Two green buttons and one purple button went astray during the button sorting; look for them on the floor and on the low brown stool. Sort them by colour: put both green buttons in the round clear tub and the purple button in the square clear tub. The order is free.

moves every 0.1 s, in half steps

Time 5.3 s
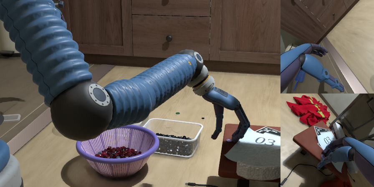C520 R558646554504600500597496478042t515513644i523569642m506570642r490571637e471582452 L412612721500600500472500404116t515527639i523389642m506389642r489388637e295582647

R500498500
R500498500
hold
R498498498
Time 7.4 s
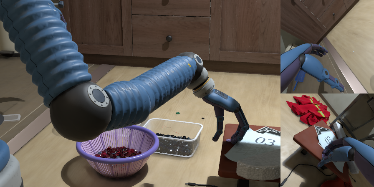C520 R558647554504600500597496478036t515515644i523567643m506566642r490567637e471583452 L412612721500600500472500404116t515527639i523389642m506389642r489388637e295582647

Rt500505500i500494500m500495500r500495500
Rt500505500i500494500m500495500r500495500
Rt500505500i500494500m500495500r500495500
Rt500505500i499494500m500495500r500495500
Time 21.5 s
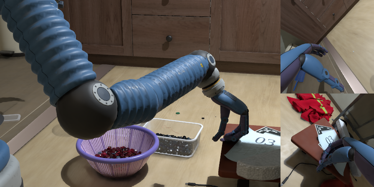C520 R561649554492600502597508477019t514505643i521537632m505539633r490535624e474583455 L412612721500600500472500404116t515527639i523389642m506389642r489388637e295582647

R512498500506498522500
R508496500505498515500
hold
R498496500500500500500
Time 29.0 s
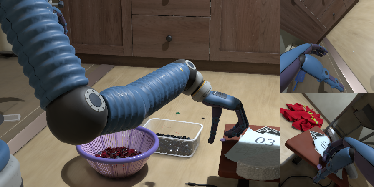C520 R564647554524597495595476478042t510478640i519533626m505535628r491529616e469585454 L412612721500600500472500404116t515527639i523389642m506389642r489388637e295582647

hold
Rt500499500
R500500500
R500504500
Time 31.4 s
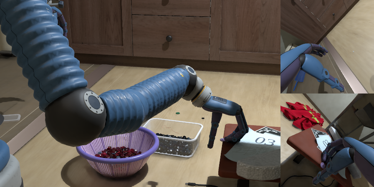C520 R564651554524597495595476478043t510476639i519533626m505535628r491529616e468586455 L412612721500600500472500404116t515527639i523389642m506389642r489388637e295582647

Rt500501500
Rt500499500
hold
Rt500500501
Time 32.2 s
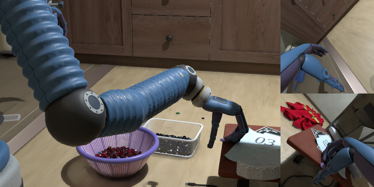C520 R564651554524597495595476478044t509475639i519533626m505535628r491529616e468586455 L412612721500600500472500404116t515527639i523389642m506389642r489388637e295582647

hold
hold
Rt500501500
hold
Rt500499499
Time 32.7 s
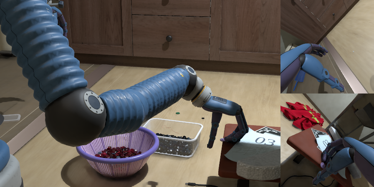C520 R564651554524597495595476478044t509475639i519533626m505535628r491529616e468586455 L412612721500600500472500404116t515527639i523389642m506389642r489388637e295582647

Rt500499500
Rt500499500
Rt500499500
Rt500499500
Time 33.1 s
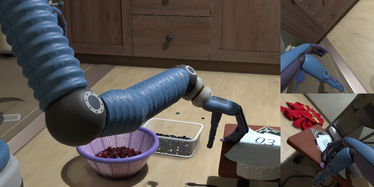C520 R564651554524597495595476478045t509474639i519533626m505535628r491529616e468586455 L412612721500600500472500404116t515527639i523389642m506389642r489388637e295582647

Rt500501500
Rt504503501
Rt504504501
Rt503498499
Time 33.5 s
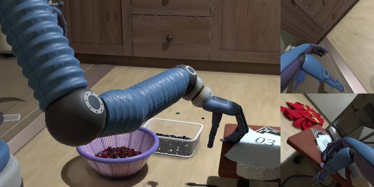C520 R564651554524597495595476478043t512476639i519533626m505535628r491529616e468586455 L412612721500600500472500404116t515527639i523389642m506389642r489388637e295582647

Rt501498500
hold
Rt500499500
Rt500501500
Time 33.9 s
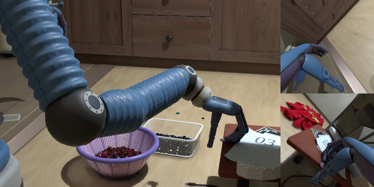C520 R564651554524597495595476478045t513474639i519533626m505535628r491529616e468586455 L412612721500600500472500404116t515527639i523389642m506389642r489388637e295582647

hold
Rt500499500
hold
hold
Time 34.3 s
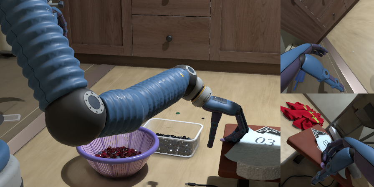C520 R564651554524597495595476478045t513474639i519533626m505535628r491529616e468586455 L412612721500600500472500404116t515527639i523389642m506389642r489388637e295582647

Rt500502501
Rt500501500
Rt501508502
Rt501508502
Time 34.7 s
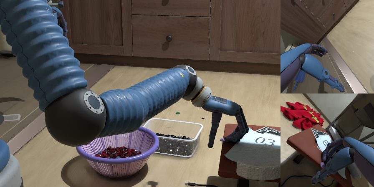C520 R564651554524597495595476478042t514478640i519533626m505535628r491529616e468586455 L412612721500600500472500404116t515527639i523389642m506389642r489388637e295582647

R500494500
Rt500497499
Rt499494498
hold
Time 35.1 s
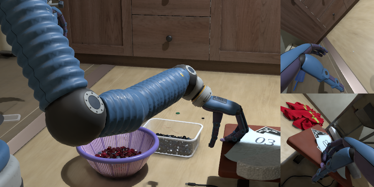C520 R564650554524597495595476478041t514478640i519533626m505535628r491529616e468586455 L412612721500600500472500404116t515527639i523389642m506389642r489388637e295582647

Rt500499500
hold
hold
Rt500501500
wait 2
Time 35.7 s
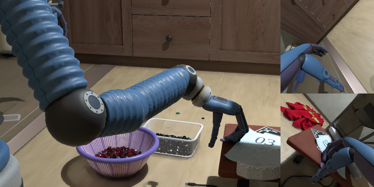C520 R565650554524597495595476478041t514478640i519533626m505535628r491529616e468586455 L412612721500600500472500404116t515527639i523389642m506389642r489388637e295582647

Rt500499500
hold
hold
Rt500501500
hold
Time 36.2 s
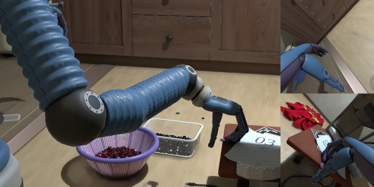C520 R565650554524597495595476478042t514477640i519533626m505535628r491529616e468586455 L412612721500600500472500404116t515527639i523389642m506389642r489388637e295582647

hold
Rt500500501i501501503
Rt500499500
Rt500499500i500501502
Rt500501500i501503502
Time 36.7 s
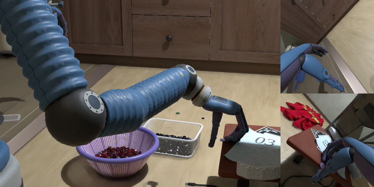C520 R564650554524597495595476478042t514477640i520533628m505535628r491529616e468586455 L412612721500600500472500404116t515527639i523389642m506389642r489388637e295582647

Ri501504503
Ri501505504
Rt500499500
Ri500505504
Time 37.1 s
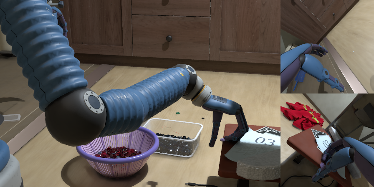C520 R564650554524597495595476478041t514479640i520534629m505535628r491529616e468586455 L412612721500600500472500404116t515527639i523389642m506389642r489388637e295582647

Rt500499500
Rt500501500
hold
Ri501503503
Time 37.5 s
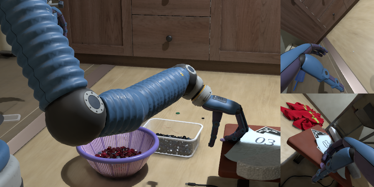C520 R564650554523597495595476478042t514478640i519535629m505535628r491529616e468586455 L412612721500600500472500404116t515527639i523389642m506389642r489388637e295582647

Rt500499500i500501501
Rt500499500
hold
Ri500501501
Rt500499500
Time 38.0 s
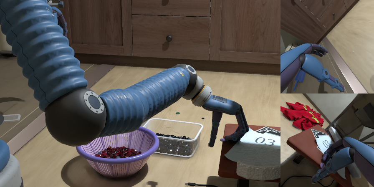C520 R565650554524597495595476478043t514477640i519534629m505535628r491529616e468586455 L412612721500600500472500404116t515527639i523389642m506389642r489388637e295582646

hold
Ri500500501
hold
Rt498501500
Ri500501500
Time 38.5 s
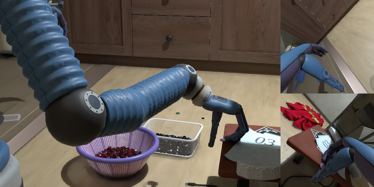C520 R565650554524597495595476478043t513477640i519534629m505535628r491529616e468586455 L412612721500600500472500404116t515527639i523389642m506389642r489388637e295582647

hold
hold
Rt500501500i500500501
hold
hold
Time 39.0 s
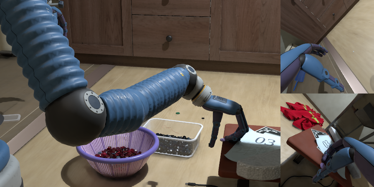C520 R565650554524597495595476478042t512478640i519534629m505535628r491529616e468586455 L412612721500600500472500404116t515527639i523389642m506389642r489388637e295582647

hold
Rt500501500
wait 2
R496498497507498497500
R495498497513496496500t500501500
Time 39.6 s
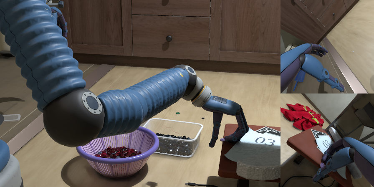C520 R564650554524597498594476478041t512479640i519534629m505535628r491529616e467586454 L412612721500600500472500404116t515527639i523389642m506389642r489388637e295582647

R495498497515496497500
R496498497515496497500
hold
R498498498t500501500
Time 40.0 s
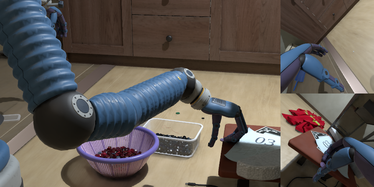C520 R564650554526596506595476478040t512480640i519534629m505535628r491529616e463586451 L412612721500600500472500404116t515527639i523389642m506389642r489388637e295582646

hold
hold
Rt500501500
hold
hold
Rt500501500
hold
hold
Rt500501500
hold
hold
Rt500501500
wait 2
Rt500501500
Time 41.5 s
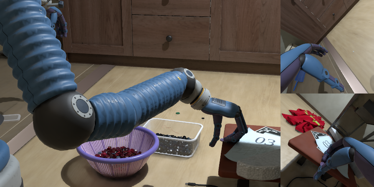C520 R564650554526596506595476478036t513484640i519534629m505535628r491529616e463586451 L412612721500600500472500404116t515527639i523389642m506389642r489388637e295582647

hold
Rt500501500
Rt500501500
Rt500502500
hold
Rt500502500
Rt500503500
hold
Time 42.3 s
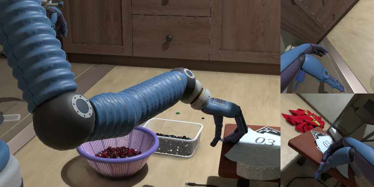C520 R564650554526596506595476478032t513487640i519534629m505535628r491529616e463586451 L412612721500600500472500404116t515527639i523389642m506389642r489388637e295582647

Rt501504501
Rt501504501
Rt501504501
Rt500504501
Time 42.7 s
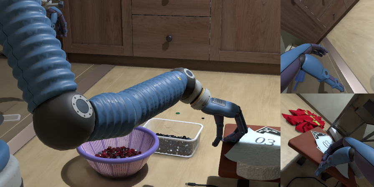C520 R564650554526596506595476478027t514492641i519534629m505535628r491529616e463586451 L412612721500600500472500404116t515527639i523389642m506389642r489388637e295582647

Rt500504501
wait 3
R500496498t500501500
R500494498
R500490500
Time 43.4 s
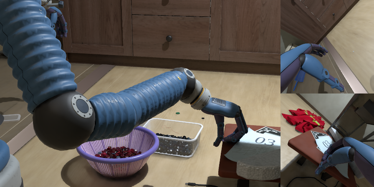C520 R564650554526596506595476478025t514495642i519534629m505536628r491529616e463586451 L412612721500600500472500404116t515527639i523389642m506389642r489388637e295582646

R500488500
R500488500
R498490500t500501501
R498490500t500501500
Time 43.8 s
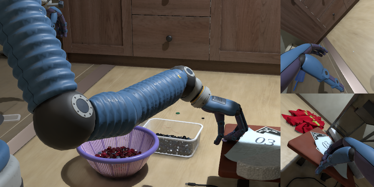C520 R564649554526596506595476478024t514496642i519534629m505535628r491529616e463586451 L412612721500600500472500404116t515527639i523389642m506389642r489388637e295582647

R500496500
hold
hold
hold
hold
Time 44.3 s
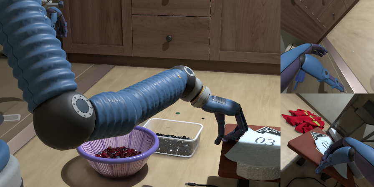C520 R564649554526596506595476478022t514498642i519534629m505535628r491529616e463586451 L412612721500600500472500404116t515527639i523389642m506389642r489388637e295582647

R498482500496500501500
R500470500492502500500
R508466500489504502500
R517472497487504504500
